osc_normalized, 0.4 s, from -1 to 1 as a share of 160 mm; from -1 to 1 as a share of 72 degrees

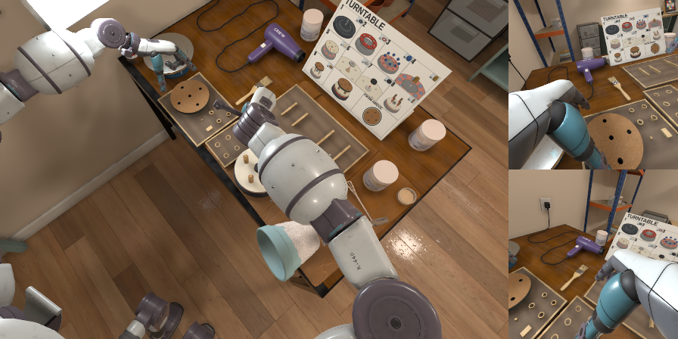R 873 70 926, 4 36 -93, 100 -5 2, 76, tips 22 -9 153, 22 120 156, 9 54 93. L 905 396 859, -13 -37 -92, -95 31 0, 79, tips 21 10 153, 21 -125 154, 9 -54 93. Base. Camera 481 -184 1695, 29 18 -94, 51 -86 -1

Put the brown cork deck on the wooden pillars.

[0.001, 0.383, -0.068, 0.047, -0.001, -0.085, -0.35, 0.000, -0.006, 0.000, 0.001, 0.007, 0.000, 0.000, 0.000, 0.000, 0.018, 0.050, -0.079, 0.076, -0.029, -0.005, -0.34, -0.001, 0.006, -0.005, 0.000, -0.016, -0.005, 0.000, 0.000, 0.000, 0.000, 0.000, 0.000]
